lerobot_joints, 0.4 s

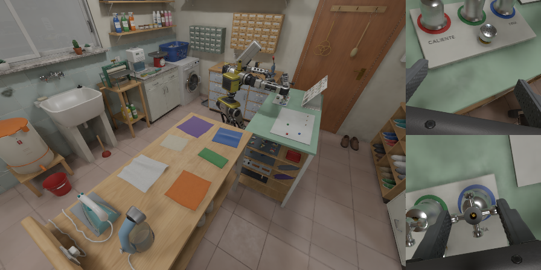R joints 79 72 -74 111 -108 101 102, 420 -389 963, 12 -27 -96, -91 -42 0, 58. L joints 84 5 -93 56 -48 54 115, 519 -142 952, -11 -77 -63, -99 14 0, 110. Torso joints 391. Base. Camera -1332 -1322 1797, 44 64 -63, 83 -56 1
{"right_j1.pos": 79.0, "right_j2.pos": 71.6, "right_j3.pos": -73.5, "right_j4.pos": 111.4, "right_j5.pos": -107.9, "right_j6.pos": 101.0, "right_j7.pos": 101.9, "right_grip.pos": 53, "left_j1.pos": 84.4, "left_j2.pos": 4.9, "left_j3.pos": -92.9, "left_j4.pos": 55.7, "left_j5.pos": -47.7, "left_j6.pos": 53.9, "left_j7.pos": 115.2, "left_grip.pos": 100, "t1.pos": 390.7, "forward.pos": 0.0, "left.pos": 0.0, "turn_left.pos": 0.0}

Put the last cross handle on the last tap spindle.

{"right_j1.pos": 78.2, "right_j2.pos": 71.6, "right_j3.pos": -73.9, "right_j4.pos": 111.5, "right_j5.pos": -108.5, "right_j6.pos": 100.1, "right_j7.pos": 102.1, "right_grip.pos": 46, "left_j1.pos": 84.4, "left_j2.pos": 5.0, "left_j3.pos": -92.9, "left_j4.pos": 55.7, "left_j5.pos": -47.7, "left_j6.pos": 53.9, "left_j7.pos": 115.2, "left_grip.pos": 100, "t1.pos": 390.7, "forward.pos": 0.0, "left.pos": 0.0, "turn_left.pos": 0.0}
